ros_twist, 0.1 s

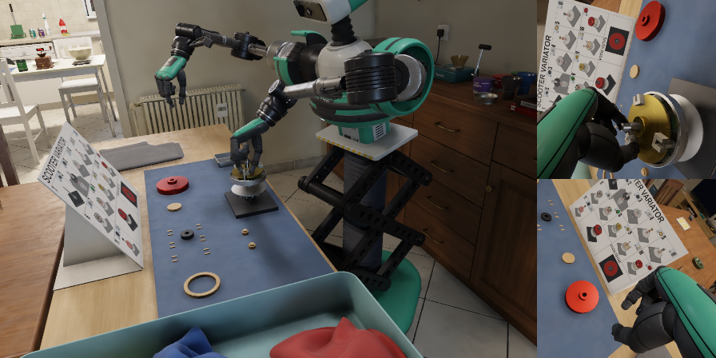R 490 -308 263, 0 0 -100, 94 35 0, 11, tips 15 28 125, 15 65 126, 7 43 74, -10 40 66, -21 40 59. L 440 22 130, 29 34 -89, -75 66 1, 5, tips 15 -32 124, 16 -60 125, 7 -44 74, -10 -41 65, -21 -39 59. Base. Camera 913 922 572, -47 -78 -43, -84 54 -6

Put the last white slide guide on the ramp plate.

right_twist: {linear: {x: 0.000, y: 0.000, z: 0.000}, angular: {x: 0.00, y: 0.00, z: 0.00}}
right_gripper: {position: 0.011}
right_thumb: {thumb_x: 0.000, thumb_y: 0.000, thumb_z: 0.000}
right_index: {index_x: 0.000, index_y: 0.000, index_z: 0.000}
right_middle: {middle_x: 0.000, middle_y: 0.000, middle_z: 0.000}
right_ring: {ring_x: 0.000, ring_y: 0.000, ring_z: 0.000}
right_little: {little_x: 0.000, little_y: 0.000, little_z: 0.000}
left_twist: {linear: {x: 0.008, y: -0.002, z: 0.009}, angular: {x: -0.18, y: 0.17, z: 0.00}}
left_gripper: {position: 0.000}
left_thumb: {thumb_x: 0.000, thumb_y: 0.000, thumb_z: 0.000}
left_index: {index_x: -0.008, index_y: -0.012, index_z: 0.003}
left_middle: {middle_x: 0.000, middle_y: 0.000, middle_z: 0.000}
left_ring: {ring_x: 0.000, ring_y: 0.000, ring_z: 0.000}
left_little: {little_x: 0.000, little_y: 0.000, little_z: 0.000}
cmd_vel: {linear: {x: 0.000, y: 0.000}, angular: {z: 0.00}}
